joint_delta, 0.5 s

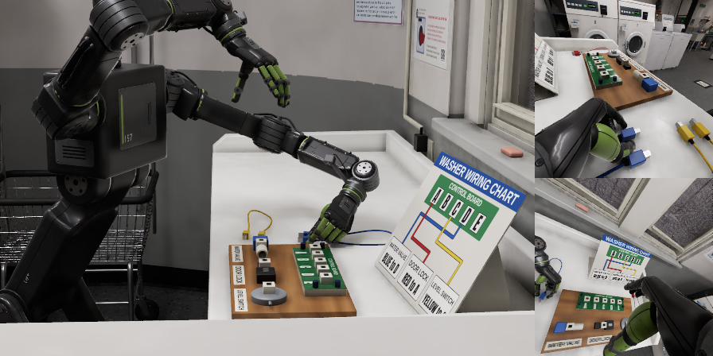R joints 132 23 -94 106 -86 87 -97, 426 -20 1236, 0 0 -100, 100 0 0, 96, tips 15 -12 123, 21 106 124, 4 106 125, -13 107 122, -28 104 102. L joints 61 34 -72 48 123 -88 -52, 469 196 864, -61 -21 -76, -33 94 0, 13, tips 16 -27 125, 15 -67 125, 6 -43 75, -10 -40 67, -21 -39 60. Torso joints 451. Base. Camera 1174 -1719 1478, -38 90 -22, 92 40 0

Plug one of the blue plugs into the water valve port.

R499499500499500500499500 L497498500496499501496487t499489500i500509500m500500500l500500500 B500500500
